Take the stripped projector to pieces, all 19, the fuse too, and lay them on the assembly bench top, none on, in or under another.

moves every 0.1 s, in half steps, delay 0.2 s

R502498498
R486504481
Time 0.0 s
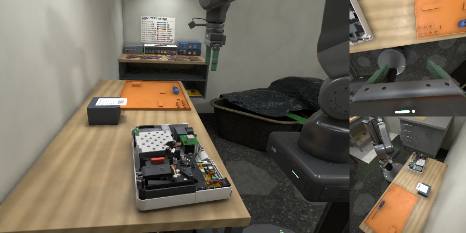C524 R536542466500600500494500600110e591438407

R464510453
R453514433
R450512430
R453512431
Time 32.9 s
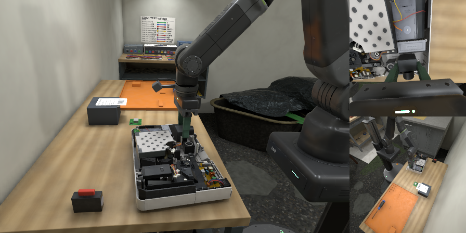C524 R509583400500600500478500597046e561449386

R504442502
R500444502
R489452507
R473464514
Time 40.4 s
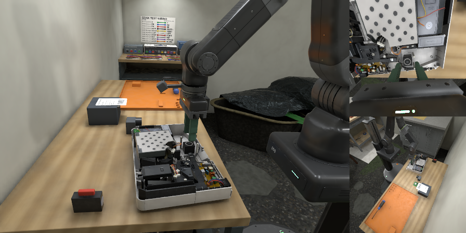C524 R513579389500600501478500598038e567446381

R502518498
R502538498
R502546500
R502542502
R502526502
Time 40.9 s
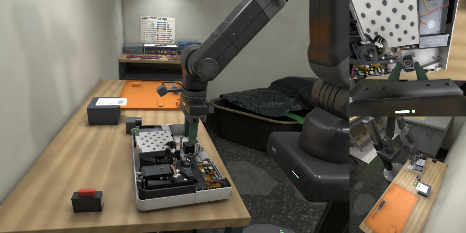C524 R513583388500600500478500598038e564448380

hold
hold
hold
R500498502500500500462
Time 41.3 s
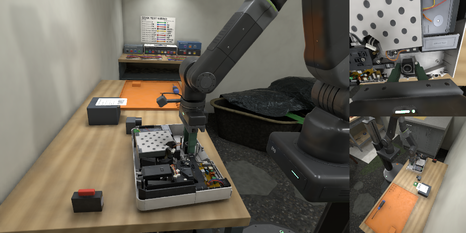C524 R513590389500600500478500598038e559451379

hold
R502498500
hold
hold
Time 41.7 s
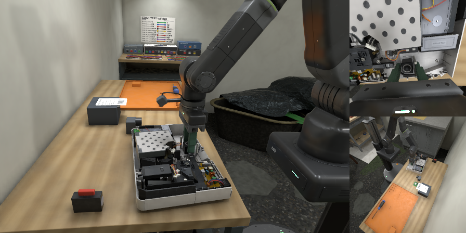C524 R513589389500600500478500598037e559451379

hold
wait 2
R500494500
R500490500
R500486500
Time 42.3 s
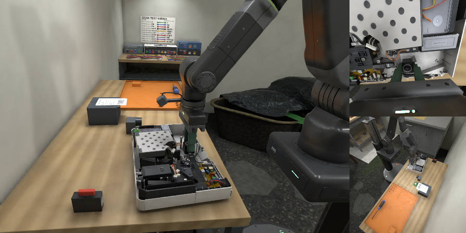C524 R513589389500600500478500598027e559451379

R502488500
R502492500
hold
hold
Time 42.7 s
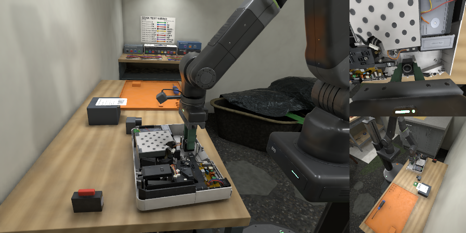C524 R513587389500600500478500598027e560449380

hold
R502482500
R502466502
R502458504
R500458504
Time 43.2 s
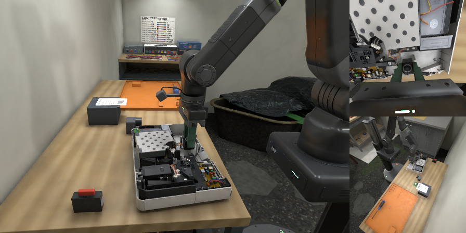C524 R513584389500600500478500598027e562449380

R500456502
R500456502
R493458509
R484466521
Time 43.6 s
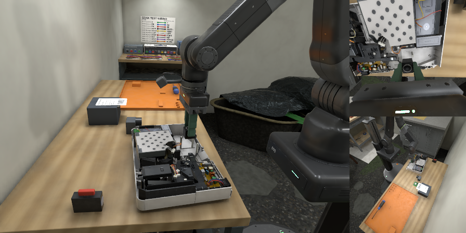C524 R513575389500600500478500598027e569444381

R471480542
R458494559500502500500
R453500568500504500500
R451498568500504500500
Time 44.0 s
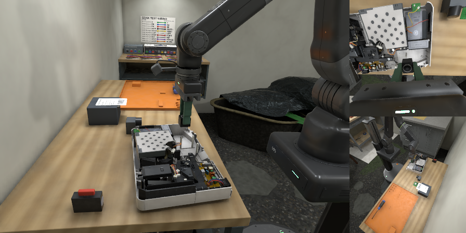C524 R508569396500600500478500598027e571443384

R453498566500504500500
R455498566
R455498566502502502500
R457500566502504502500
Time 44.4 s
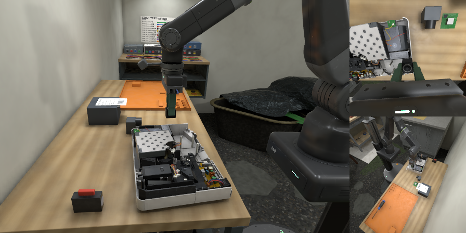C524 R497569411501600499481501598027e563448391

R457502566
R457502566500504500500
R455500564
R453498564500504502500
